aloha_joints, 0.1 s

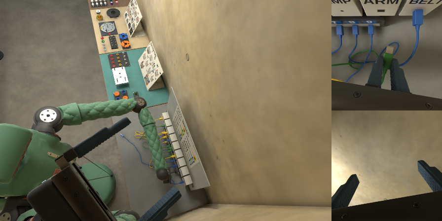R joints 113 1 0 83 42 -102 31, 635 -123 2211, 77 64 0, 59 -72 -36, 110. L joints 72 26 -96 95 52 -73 80, 813 -1 1007, 34 1 -94, 4 -100 0, 15. Torso joints 931. Base. Camera 636 -172 2463, 9 45 -89, 100 -1 10
[1.264, 0.455, -1.679, 1.666, 0.913, -1.281, 1.390, 0.13, 1.971, 0.020, 0.002, 1.449, 0.728, -1.779, 0.541, 1.00, 0.931, 0.000, 0.000, 0.000]

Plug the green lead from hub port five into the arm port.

[1.254, 0.423, -1.655, 1.606, 0.902, -1.352, 1.564, 0.00, 1.973, 0.020, 0.002, 1.446, 0.728, -1.778, 0.541, 1.00, 0.930, 0.000, 0.000, 0.000]
